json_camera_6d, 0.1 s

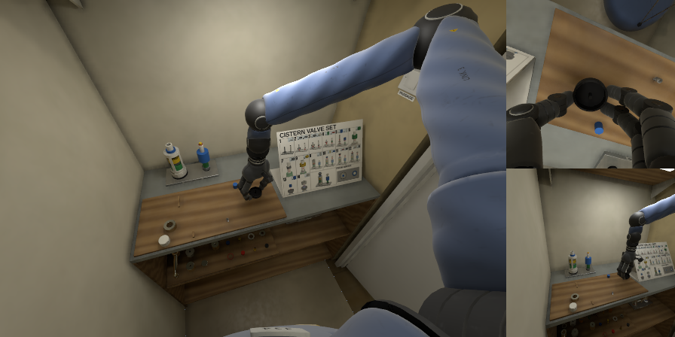R 6 92 809, -4 68 73, -83 38 -40, 43, tips 0 -36 176, 15 33 178, -15 27 177. Camera 1541, 0 -71 -70
{"arm": {"position": [0.006, 0.092, 0.809], "rotation": [0.552, 0.627, -0.549, -0.833, 0.380, -0.402], "gripper": 0.043, "thumb": [0.000, -0.036, 0.176], "index": [0.015, 0.033, 0.178], "middle": [-0.015, 0.027, 0.177]}}

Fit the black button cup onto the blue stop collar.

{"arm": {"position": [-0.040, 0.064, 0.808], "rotation": [0.563, 0.622, -0.545, -0.825, 0.388, -0.410], "gripper": 0.029, "thumb": [0.000, -0.025, 0.174], "index": [0.015, 0.021, 0.175], "middle": [-0.015, 0.022, 0.176]}}
